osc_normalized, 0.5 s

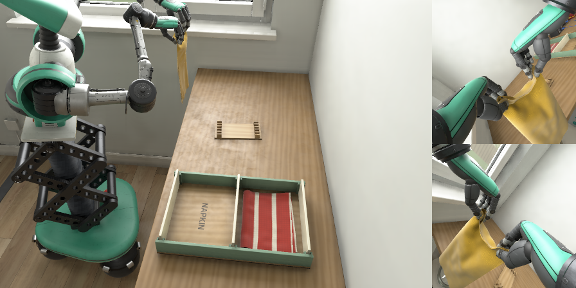R 527 91 334, 36 7 -93, 91 18 37, 0, tips 17 35 124, 22 49 125, 5 46 125, -13 47 122, -27 49 110. L 565 192 335, 26 -27 -93, -64 67 -37, 0, tips 16 -48 121, 22 -58 126, 3 -55 125, -13 -50 121, -28 -52 109. Base. Camera 341 -1290 975, 19 73 -66, 97 -24 0

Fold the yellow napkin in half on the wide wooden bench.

[0.000, 0.000, 0.000, 0.000, 0.000, 0.000, 1.00, 0.000, 0.000, 0.000, 0.000, 0.000, 0.000, 0.000, 0.000, 0.000, 0.000, 0.000, 0.000, 0.000, 0.000, 0.000, 0.000, 0.000, 0.000, 0.000, 0.000, 0.000, 1.00, 0.000, 0.000, 0.000, 0.000, 0.000, 0.000, 0.000, 0.000, 0.000, 0.000, 0.000, 0.000, 0.000, 0.000, 0.000, 0.000, 0.000, 0.000]
